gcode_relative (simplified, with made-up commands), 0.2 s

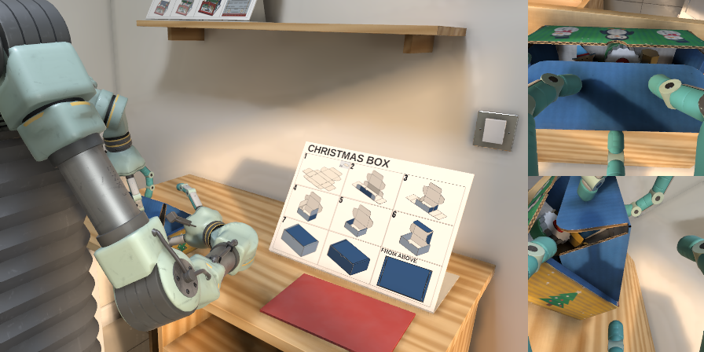R 435 -105 118, 34 94 -9, 83 -25 49, 121, tips 0 -67 147, 60 34 146, -60 34 146. L 399 22 133, 22 0 -98, -52 84 -12, 70, tips 0 42 147, 38 -23 147, -37 -22 146. Base. Camera -270 -809 540, 79 53 -31, 57 -82 3

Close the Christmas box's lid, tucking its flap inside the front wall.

T1 G91 G1 X0.0 Y0.0 Z0.0 A0.0 B0.0 C0.0 S125.2
T2 G91 G1 X-3.6 Y-0.8 Z-10.4 A0.2 B-4.6 C0.1 S67.6
T2 M100 (index) -0.5 0.9 0.2
